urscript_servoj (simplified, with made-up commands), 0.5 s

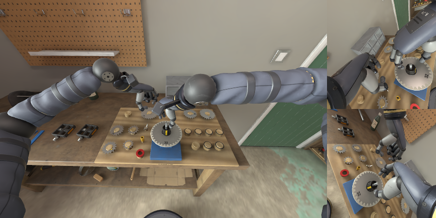R joints 110 32 -94 124 -106 67 -116, 441 2 215, 2 1 -100, 82 57 3, 48, tips 15 15 125, 24 78 126, 6 78 126, -10 41 64, -22 39 58. L joints 82 44 -64 110 84 -72 29, 508 76 226, -10 -18 -98, -77 64 -3, 16, tips 17 -25 106, 17 -69 107, 6 -43 74, -10 -40 66, -22 -39 60. Torso joints 703. Base. Camera 134 3 542, 75 3 -66, 3 -100 0
right: servoj([1.9212, 0.5575, -1.6410, 2.1589, -1.8562, 1.1611, -2.0204])
right: rq_move(127)
right: set_thumb([0.015, 0.015, 0.125])
right: set_index([0.024, 0.078, 0.126])
right: set_middle([0.006, 0.078, 0.126])
right: set_ring([-0.010, 0.041, 0.064])
right: set_little([-0.022, 0.039, 0.058])
left: servoj([1.4306, 0.7700, -1.1140, 1.9267, 1.4668, -1.2480, 0.5123])
left: rq_move(213)
left: set_thumb([0.017, -0.025, 0.106])
left: set_index([0.017, -0.069, 0.107])
left: set_middle([0.006, -0.043, 0.074])
left: set_ring([-0.010, -0.040, 0.066])
left: set_little([-0.022, -0.039, 0.060])
set_torso([0.703])
set_base([0.000, 0.000, 0.0000])

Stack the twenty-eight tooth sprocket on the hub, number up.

right: servoj([1.9346, 0.5562, -1.6267, 2.1484, -1.8277, 1.1703, -2.0347])
right: set_thumb([0.015, 0.012, 0.125])
right: set_index([0.023, 0.082, 0.126])
right: set_middle([0.006, 0.071, 0.122])
right: set_ring([-0.010, 0.040, 0.066])
right: set_little([-0.021, 0.039, 0.059])
left: set_ring([-0.011, -0.040, 0.066])
left: set_little([-0.021, -0.039, 0.060])
set_base([0.000, 0.000, -0.0001])
